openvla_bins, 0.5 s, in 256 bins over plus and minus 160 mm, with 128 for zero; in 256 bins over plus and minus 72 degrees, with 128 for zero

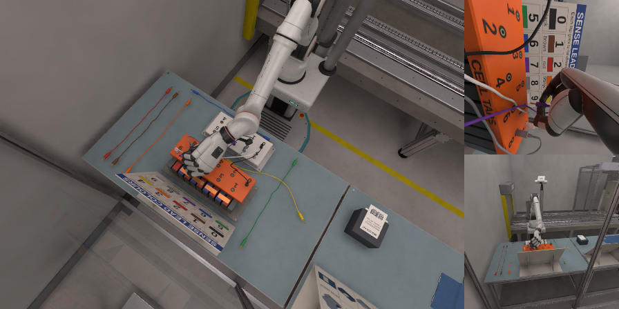R -177 23 990, -81 5 58, -24 88 -41, 0, tips 24 50 155, 26 77 157, 10 63 89, -14 61 80, -31 59 72. Base. Camera 1113, 5 -35 -94

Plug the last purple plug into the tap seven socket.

130 119 137 128 128 128 0 128 128 128 128 128 128 128 128 128 128 128 128 128 128 128 128 128 128
